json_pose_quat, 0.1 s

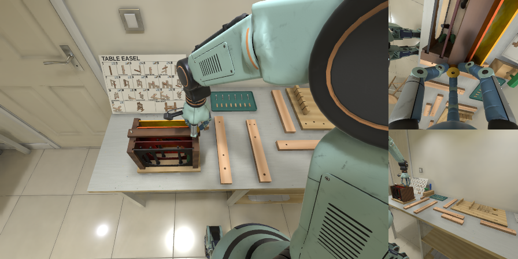R 376 222 230, 0 -1 -100, 99 -11 0, 21, tips 0 -18 147, 16 10 147, -16 9 146. Base. Camera 40 213 742, 54 3 -84, 5 -100 0
{"arm": {"position": [0.376, 0.222, 0.230], "rotation": [0.003, 0.745, 0.667, -0.003], "gripper": 0.021, "thumb": [0.000, -0.018, 0.147], "index": [0.016, 0.010, 0.147], "middle": [-0.016, 0.009, 0.146]}, "base": [0.000, 0.000, 0.000]}

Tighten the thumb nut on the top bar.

{"arm": {"rotation": [0.004, 0.849, 0.528, -0.005], "gripper": 0.007, "thumb": [0.000, -0.012, 0.144], "index": [0.008, 0.005, 0.143], "middle": [-0.009, 0.004, 0.142]}}
